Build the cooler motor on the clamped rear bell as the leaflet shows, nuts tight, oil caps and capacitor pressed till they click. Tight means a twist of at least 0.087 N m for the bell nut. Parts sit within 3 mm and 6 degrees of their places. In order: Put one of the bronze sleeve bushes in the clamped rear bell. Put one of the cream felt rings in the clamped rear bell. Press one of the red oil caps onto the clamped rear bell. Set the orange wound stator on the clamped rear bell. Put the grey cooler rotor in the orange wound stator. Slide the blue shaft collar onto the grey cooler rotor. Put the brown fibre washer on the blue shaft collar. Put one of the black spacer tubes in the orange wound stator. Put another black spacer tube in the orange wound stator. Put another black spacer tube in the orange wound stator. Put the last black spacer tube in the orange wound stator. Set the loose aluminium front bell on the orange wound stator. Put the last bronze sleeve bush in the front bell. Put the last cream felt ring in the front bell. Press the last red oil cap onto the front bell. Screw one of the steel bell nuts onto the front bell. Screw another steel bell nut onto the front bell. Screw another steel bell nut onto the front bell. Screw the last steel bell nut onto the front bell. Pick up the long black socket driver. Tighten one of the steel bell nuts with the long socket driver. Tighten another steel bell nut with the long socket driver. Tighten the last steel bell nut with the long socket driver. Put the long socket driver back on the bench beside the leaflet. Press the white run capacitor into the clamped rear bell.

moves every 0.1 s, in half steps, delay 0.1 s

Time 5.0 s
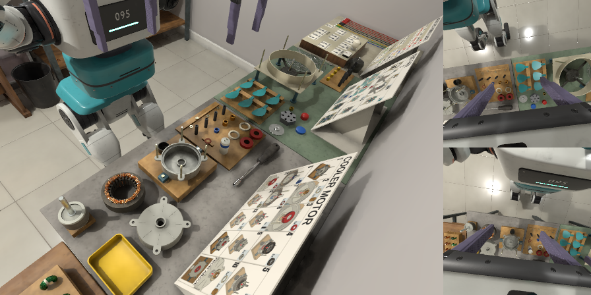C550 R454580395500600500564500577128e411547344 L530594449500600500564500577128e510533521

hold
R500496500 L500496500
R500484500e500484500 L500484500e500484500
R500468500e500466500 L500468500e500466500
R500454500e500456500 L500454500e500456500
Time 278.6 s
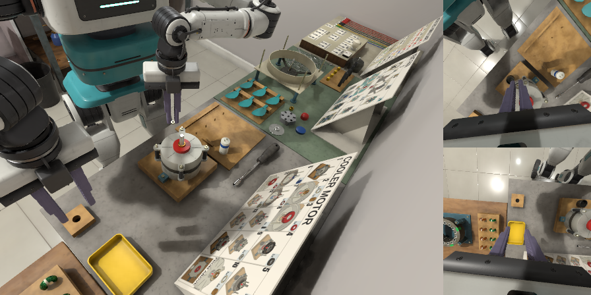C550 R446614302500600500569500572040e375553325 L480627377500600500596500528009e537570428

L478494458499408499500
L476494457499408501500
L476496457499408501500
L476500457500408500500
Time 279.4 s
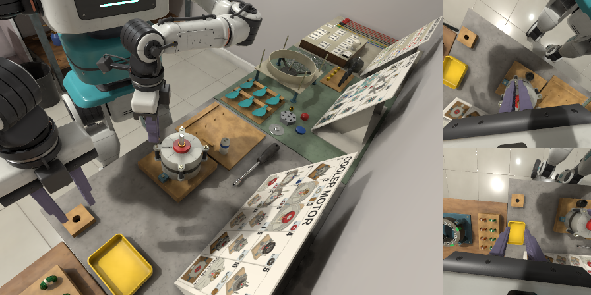C550 R446614302500600500569500572040e375553325 L471628360501600500490500600009e522570414

L499512496e499504499
hold
L500500500500500500500
hold
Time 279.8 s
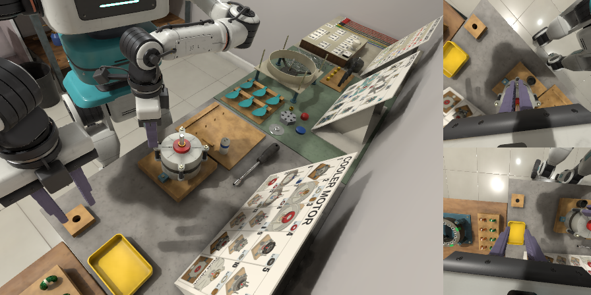C550 R446614302500600500569500572040e375553325 L471630358500600500477500597009e521572413

hold
hold
L500502503
L500504503
L500508500
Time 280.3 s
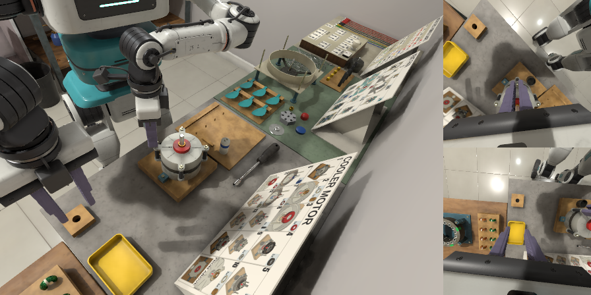C550 R446614302500600500569500572040e375553325 L470630359500600500476500597009e521572413

L500510500
L500510500
L500510500
L500512500
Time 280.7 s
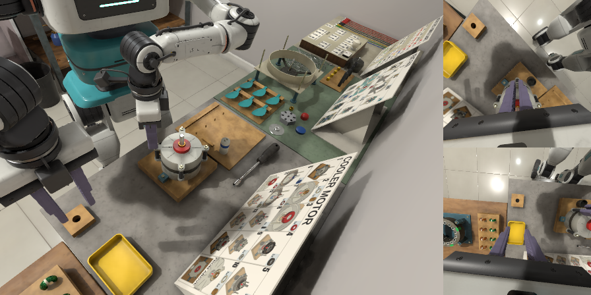C550 R446614302500600500569500572040e375553325 L470632359500600500476500597009e521573413

L500510503
L500508503
L500500500500500500500
hold
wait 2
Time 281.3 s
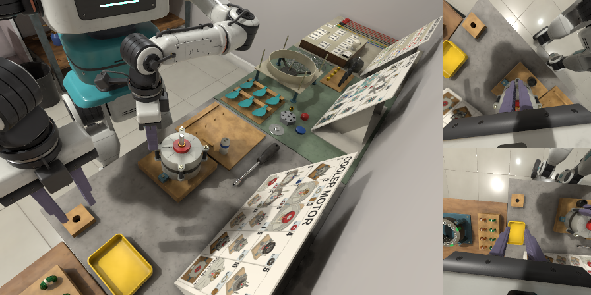C550 R446614302500600500569500572040e375553325 L470633358501600499477501597009e521573414

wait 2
L500500506501546501500
L500500508501592501500
L501500510500608500500
L502500509501610499500
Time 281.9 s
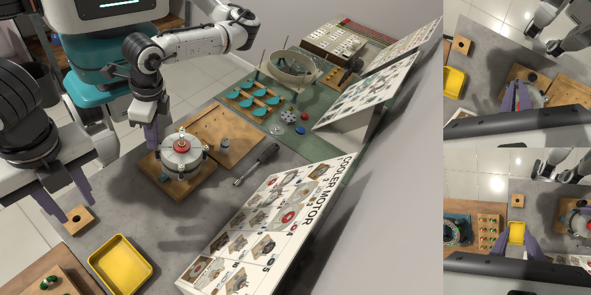C550 R446614302500600500569500572040e375553325 L470633359500600499521501598009e522573414

L504500510501610499500e504490502
L505500509501610499500e506488503
L507500507501612499500e507490505
L507500505501612499500e507492505
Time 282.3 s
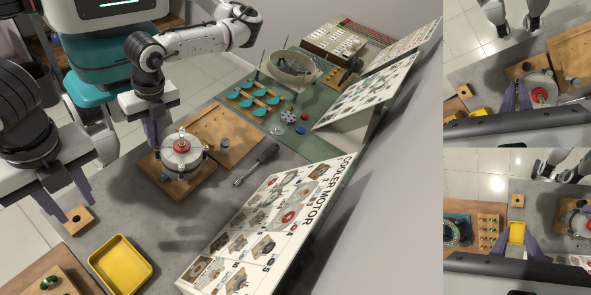C550 R446614302500600500569500572040e375553325 L471633361500600499581500559009e523572415

L508500503501610499500e507492505
L508500503501610499500
L508500500501610499500
L507500499501610499500
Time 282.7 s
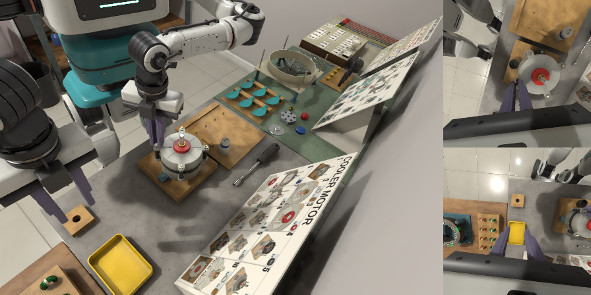C550 R446614302500600500569500572040e375553325 L473633361500600499595500469009e525570416

L506500497500610500500
L504500496500612500500e500494500
L503500494501612499500
L503500494501610499500
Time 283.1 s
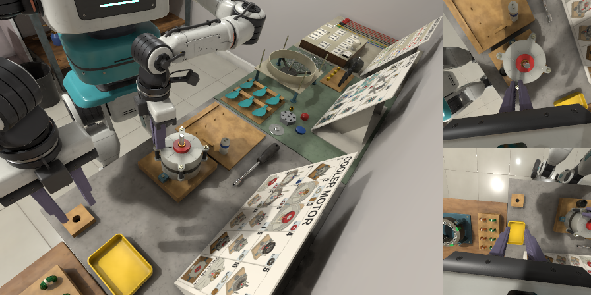C550 R446614302500600500569500572040e375553325 L474633360499600499549500413009e525570416

L500500494500610500500
L500500494500612500500e497490497
L497500494500612500500
L496500496500610500500
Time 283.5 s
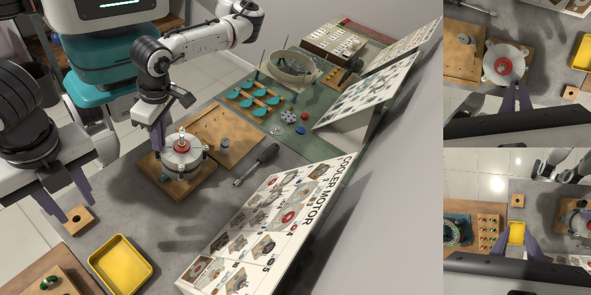C550 R446614302500600500569500572040e375553325 L474633358500600500468500405009e524569415

L494500497500610500500
L493500498500610500500
L492500500500612500500e493496495
L493500501500612500500
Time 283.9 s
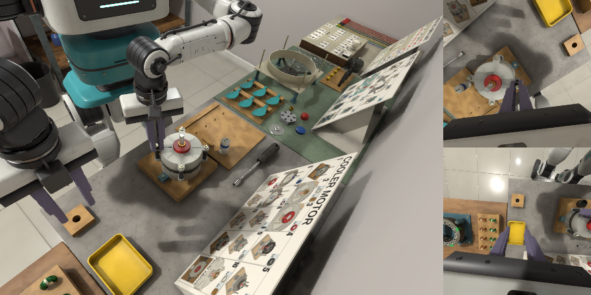C550 R446614302500600500569500572040e375553325 L473633357500600500404500470009e522569414

L491500502500610500500
L493500504500602500515
L496500504501564501507
L497500503501522501500
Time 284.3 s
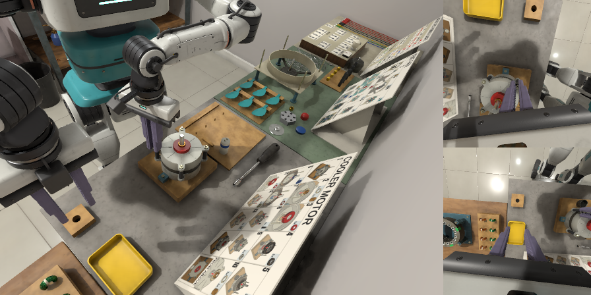C550 R446614302500600500569500572040e375552325 L472633357500600499411500546009e522568414

hold
L500500500500492500500
L504500499500452500500e501492499
L507500499500408500500
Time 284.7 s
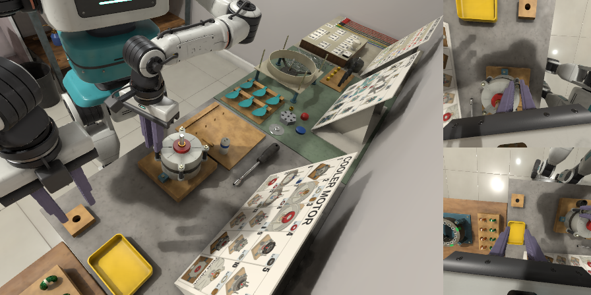C550 R446614302500600500569500572040e375552325 L471633358500600500410500543016e521568414

L508498500501388499500
L507498502500386500500
L506502503500386500500
L504500504500384500500e504500504
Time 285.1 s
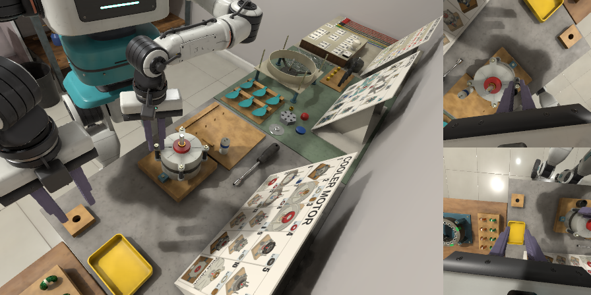C550 R446614302500600500569500572040e375554325 L473633358500600500404500473016e522568414

L504500504500384500500
L503502506500386500500
L501502507500386500500e506500503
L501498504501386499500
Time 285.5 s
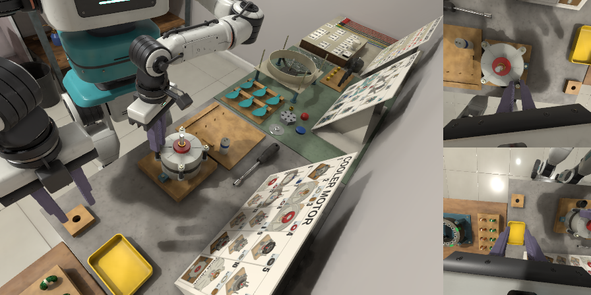C550 R446614302500600500569500572040e375552325 L474633359499600500459500409016e524569415

L498498504501384499500
L496498504500384500500
L496502504500386500500
L497502503500386500500e501500501
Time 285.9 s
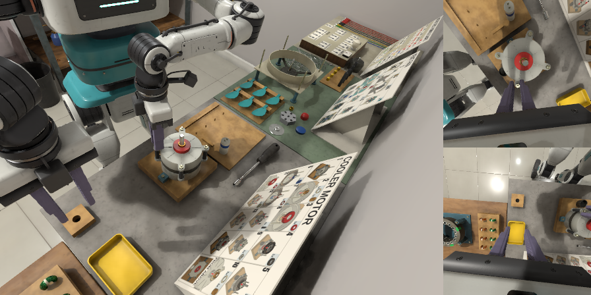C550 R446614302500600500569500572040e375553325 L473633360500600500544500410016e524570415

L497500500500386500500
L497498500500384500500
L496500498501384501500
L497500497500386500500
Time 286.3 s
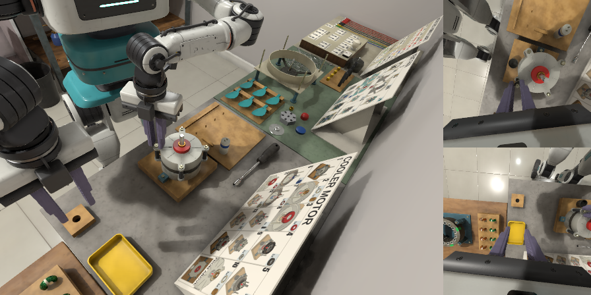C550 R446614302500600500569500572040e375553325 L473633360500600500597500476016e524570415

L499500499500386500500e499500499
L499502499500386500500
L501500499500386500500
L501500499500384500500
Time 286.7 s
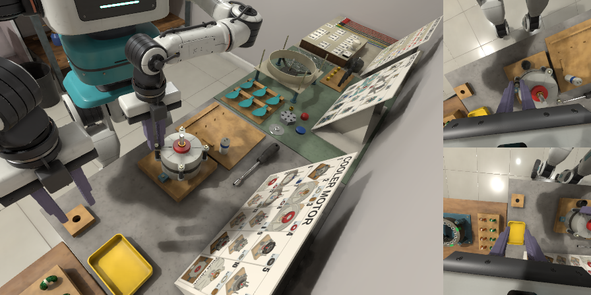C550 R446614302500600500569500572040e375553325 L472633359501600500574500567016e523571415

L500500500500384500500
L499500499500394500484e501500501
L501500499500434500500
L501500499500476500500
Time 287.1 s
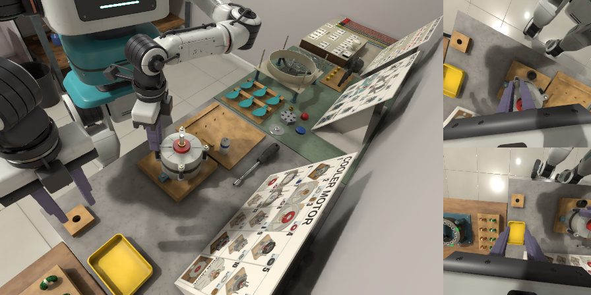C550 R446614302500600500569500572040e375553325 L472633359500600500509500600016e522573414

hold
hold
hold
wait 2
L500500503500550500500
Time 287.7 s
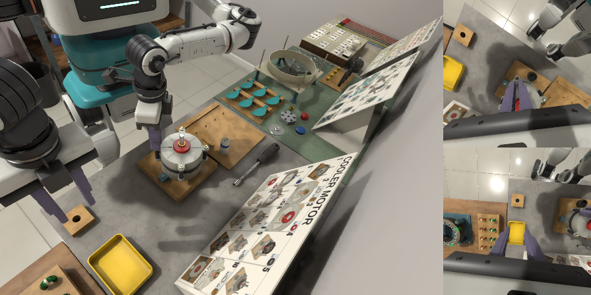C550 R446614302500600500569500572040e375553325 L473633359500600500499500600009e523573414

L499500501500598500500
L500500503500614500500
L500500503500614500500
L500500503501616499500e499490499
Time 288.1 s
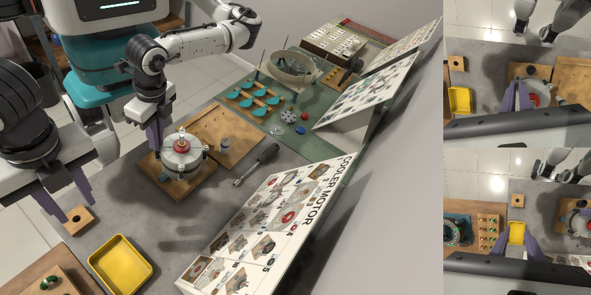C550 R446614302500600500569500572040e375553325 L473633359500600499553501585009e523572415

L500500503501616499500
L500500503503616500500
L500500503503616500500
L500500503500616500500e503488500
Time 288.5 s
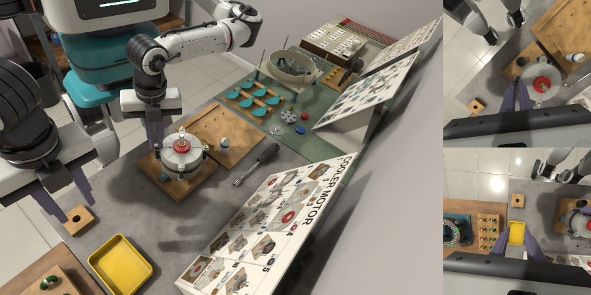C550 R446614302500600500569500572040e375553325 L472633359500600499597500525009e523571415

L500500503500616500500
L500500503501616499500
L500500503501616499500
L500500503500616500500e501494501
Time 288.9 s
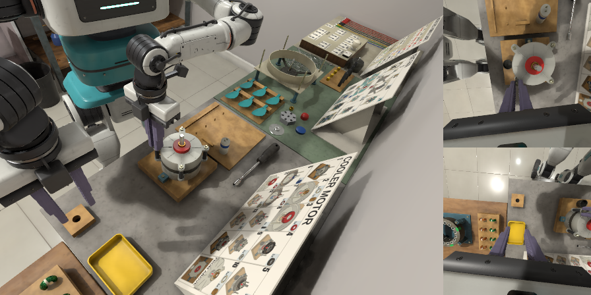C550 R446614302500600500569500572040e375554325 L472633359500600500575500433009e523570415

L500500503500616500500
L500500503500616500500
L500500503500616500500
L500500503500616500500
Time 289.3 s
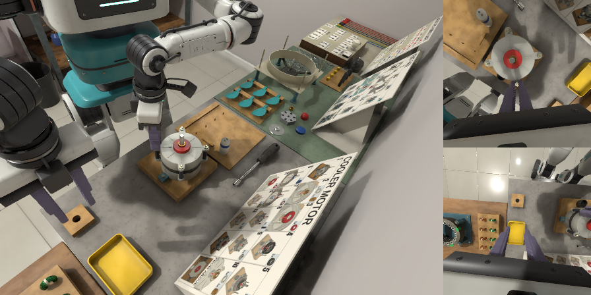C550 R446614302500600500569500572040e375553325 L472633359500600500497500400009e523569415

L501500501500616500500e499494499
L501500501501616499500
L501500501501616499500
L501500501500616500500
